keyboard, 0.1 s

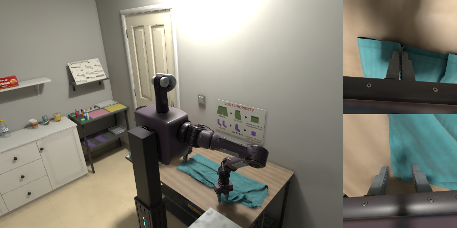R 258 1079 1111, 0 100 0, 97 0 25, 41. L 39 1070 1540, -15 96 -24, 69 27 67, 2. Base. Camera 1100, -3 39 92, 100 7 0

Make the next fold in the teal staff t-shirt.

R> f1 L> x2
